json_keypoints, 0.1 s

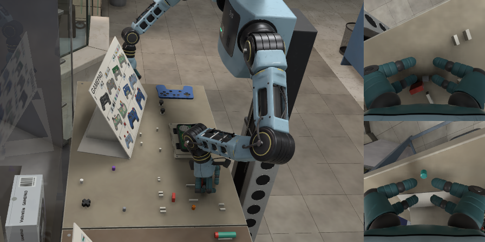R 424 -363 16, 9 23 -97, -94 33 0, 22, tips 19 -19 109, 19 19 109, -19 19 109, -19 -19 109. L 146 264 1, -34 15 -93, 41 91 0, 26, tips 19 21 109, 19 -21 109, -19 -21 108, -19 22 108. Base. Camera 520 1326 1069, -18 -79 -58, -98 13 12
{"right": {"points": [414.1, -390.6, 132.1, 444.2, -369.8, 15.9, 404.5, -355.9, 15.8], "thumb": [18.6, -19.1, 109.0], "index": [18.6, 19.2, 109.3], "middle": [-18.6, 18.7, 109.4], "ring": [-18.6, -19.3, 108.9]}, "left": {"points": [186.8, 246.1, 112.6, 156.0, 285.2, 1.0, 136.9, 243.3, 1.1], "thumb": [18.6, 21.2, 108.9], "index": [18.6, -21.1, 109.2], "middle": [-18.6, -21.3, 108.2], "ring": [-18.6, 21.6, 108.2]}, "base": [0.0, 0.0, 0.000]}

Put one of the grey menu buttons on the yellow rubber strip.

{"right": {"points": [414.2, -390.7, 132.0, 444.4, -369.9, 15.8, 404.5, -355.8, 15.6], "index": [18.6, 19.5, 109.2], "middle": [-18.6, 18.8, 109.3], "ring": [-18.6, -18.6, 109.6]}, "left": {"points": [186.9, 246.1, 111.0, 155.7, 284.5, -0.5, 137.3, 244.1, -0.4], "thumb": [18.6, 18.7, 108.9], "index": [18.6, -18.7, 109.3], "middle": [-18.6, -19.3, 109.2], "ring": [-18.6, 19.5, 109.3]}}
